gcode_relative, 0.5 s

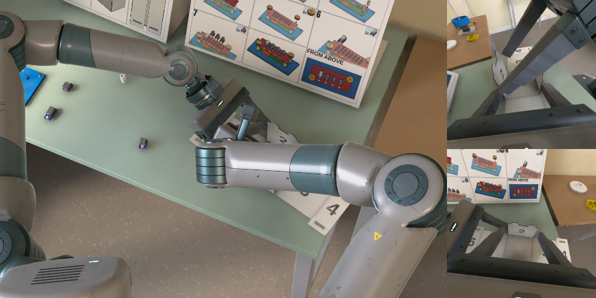R 582 80 75, 67 0 -74, 0 -100 0, 94. L 560 100 17, 0 -79 -62, -100 0 0, 91. Base. Camera 53 -283 1284, 33 32 -89, 62 -79 -5

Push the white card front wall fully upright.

T1 G91 G1 X-6.4 Y-5.9 Z42.4 A3.0 B2.9 C-2.5 S94.0
T2 G91 G1 X0.0 Y0.0 Z0.0 A0.0 B0.0 C0.0 S88.3
